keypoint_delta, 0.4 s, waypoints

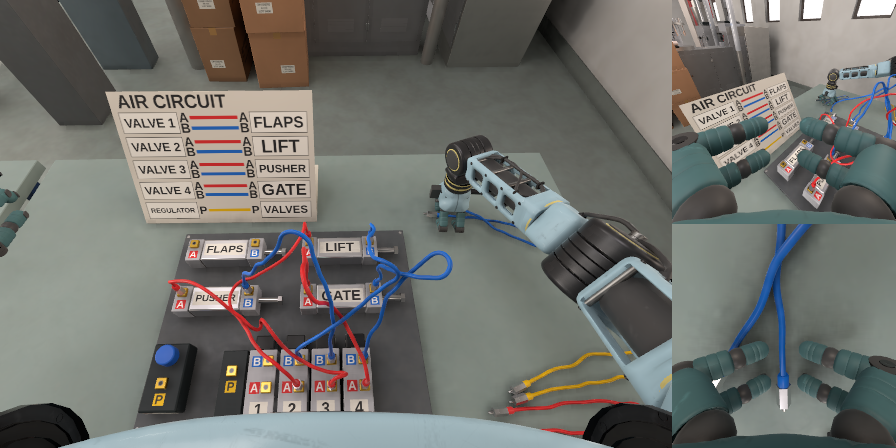R 277 664 444, 8 100 -1, -11 0 -99, 25, tips 19 -21 109, 19 21 109, -19 21 108, -19 -21 108. L -400 314 252, 71 21 67, 68 -1 -73, 26, tips 19 21 109, 19 -21 109, -19 -21 109, -19 21 109. Base. Head 0 57. Camera 1478, 0 84 54, 100 0 0

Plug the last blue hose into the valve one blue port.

R502503499499501483502501517t500509500i500491500m500493501r500507501 L500500501503500496497500503t500501500i500499500m500500500r500500500 B500500500 E499500
